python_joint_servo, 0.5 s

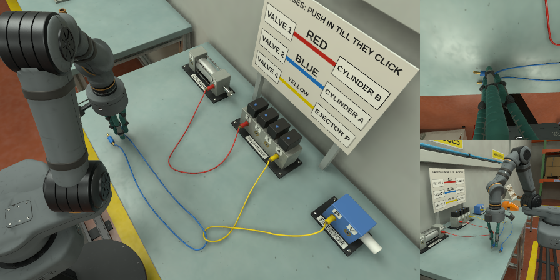R joints 9 -65 17 127 -11 43 1, 371 211 34, 0 0 -100, 70 -72 0, 17. Torso joints 714. Base. Camera 282 -383 787, 34 45 -83, 82 -56 3
arm.servo_j([0.160, -1.143, 0.294, 2.210, -0.189, 0.744, 0.014])
arm.gripper.move(0.017)
torso.move(0.714)
base.move(0.000, 0.000, 0.000)

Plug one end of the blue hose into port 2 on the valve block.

arm.servo_j([0.150, -1.129, 0.252, 2.186, -0.211, 0.823, -0.012])
arm.gripper.move(0.009)
